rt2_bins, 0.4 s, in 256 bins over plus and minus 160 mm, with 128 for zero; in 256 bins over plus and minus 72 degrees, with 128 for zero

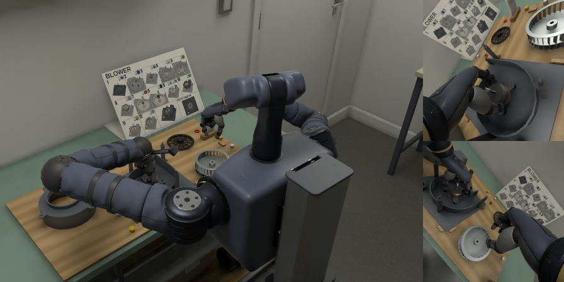R 470 -170 184, 0 0 -100, 91 41 0, 14, tips 15 27 124, 16 67 126, 6 44 74, -10 41 66, -21 39 60. L 528 56 63, 0 0 -100, -83 56 0, 52, tips 15 -12 124, 24 -80 126, 6 -80 126, -10 -43 55, -22 -42 51. Base. Camera -538 649 1050, 64 -52 -57, -62 -79 2

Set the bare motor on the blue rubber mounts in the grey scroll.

0 128 128 128 128 128 128 219 128 128 128 128 128 128 128 128 128 128 128 128 128 128 128 123 143 174 128 128 123 73 128 135 128 128 122 128 128 122 128 128 130 133 129 130 132 128 128 128
